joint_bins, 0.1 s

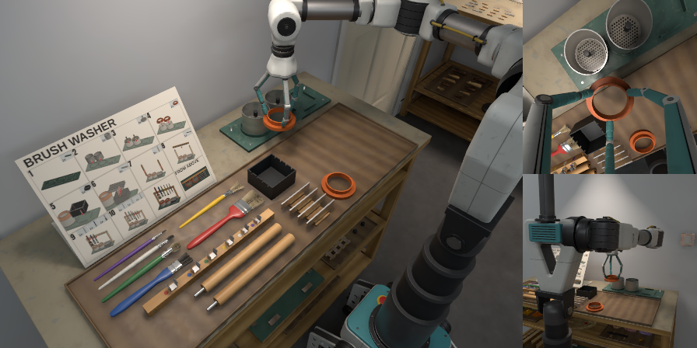R joints 86 21 -85 72 -96 92 22, 596 -19 133, -1 0 -100, -88 -47 1, 72, tips 0 -42 199, 37 22 199, -37 21 199. Torso joints 385. Base. Camera -28 704 851, 48 -50 -72, -71 -71 2

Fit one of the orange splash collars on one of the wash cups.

128 121 128 110 128 127 117 83 128 128 128 128 128 128 128 128 128 128 128 128 128
